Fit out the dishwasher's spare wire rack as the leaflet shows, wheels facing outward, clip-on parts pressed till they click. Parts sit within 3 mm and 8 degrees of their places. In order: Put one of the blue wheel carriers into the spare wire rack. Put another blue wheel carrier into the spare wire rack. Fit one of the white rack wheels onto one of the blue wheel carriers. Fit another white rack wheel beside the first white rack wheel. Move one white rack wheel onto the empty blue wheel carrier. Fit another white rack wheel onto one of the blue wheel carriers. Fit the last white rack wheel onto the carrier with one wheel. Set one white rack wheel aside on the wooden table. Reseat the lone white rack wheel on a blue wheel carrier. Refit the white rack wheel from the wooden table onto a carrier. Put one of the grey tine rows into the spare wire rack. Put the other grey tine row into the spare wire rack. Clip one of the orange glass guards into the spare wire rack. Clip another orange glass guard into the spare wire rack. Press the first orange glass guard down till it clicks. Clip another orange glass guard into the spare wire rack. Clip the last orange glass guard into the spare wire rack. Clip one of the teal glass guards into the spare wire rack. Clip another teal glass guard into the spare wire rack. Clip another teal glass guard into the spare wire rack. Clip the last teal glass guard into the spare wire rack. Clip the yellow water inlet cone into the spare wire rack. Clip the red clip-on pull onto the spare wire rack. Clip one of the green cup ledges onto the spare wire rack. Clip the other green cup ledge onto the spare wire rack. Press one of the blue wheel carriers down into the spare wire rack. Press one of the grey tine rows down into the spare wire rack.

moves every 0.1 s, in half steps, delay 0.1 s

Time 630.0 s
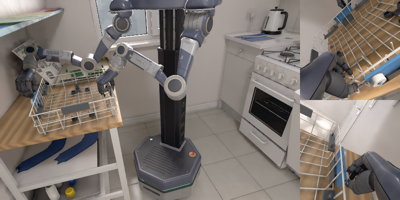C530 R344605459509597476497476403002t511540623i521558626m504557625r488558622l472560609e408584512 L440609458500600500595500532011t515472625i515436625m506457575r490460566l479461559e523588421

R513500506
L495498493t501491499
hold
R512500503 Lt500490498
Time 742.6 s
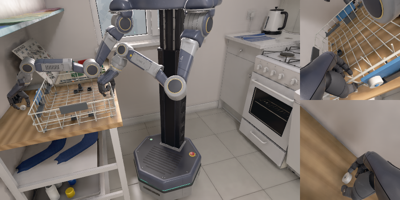C530 R322623461503600508405505470020t515522624i516571625m506544574r490540566l479539559e415586495 L441609458500600500595500532010t515471625i515436625m506457575r490460566l479461559e524588422

Rt500504500i500495500m500500499r500500499l500500499 Lt500500499
Rt500499500i500502500m500500501r500500501l500500501
Rt500503500i499498500
Rt500504500i500497500
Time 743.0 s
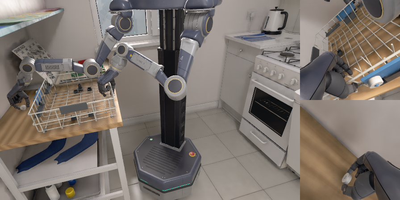C530 R321623461503600508405505470016t515524624i516567625m506544574r490540565l479539559e415586495 L441609458500600500595500532010t515471624i515436625m506457575r490460566l479461559e524588422

Ri500497500
Rt500504500i500496500
Rt500502499i500497499l500500499
Rt501507498i501492498m500500497r500500498l500500498
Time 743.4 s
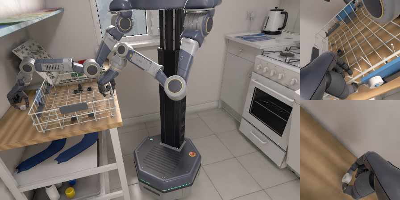C530 R321623461503600508405505470013t515527624i515567625m506543574r490540566l479539560e415586495 L441609458500600500595500532010t515471624i515436625m506457575r490460566l479461559e524588422

Rt501512497i502488497r500500497l501500497
Rm500500497r500500497
Rt501512497i501489497m500500497r500500497l501501497
Rm500500497r500500497
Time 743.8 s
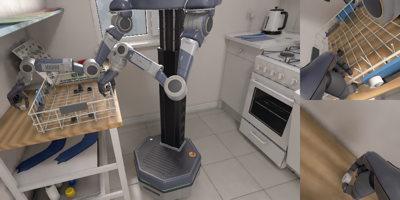C530 R321623461503600508405505470011t515528624i516565625m507544572r490540564l479539557e415586495 L441609458500600500595500532010t515471624i515436625m506457575r490460566l479461559e524588422

Rm500500497r500500497l500500498
Rm500500497r500500497l500500498
hold
Rm500500497r500501497l500501498
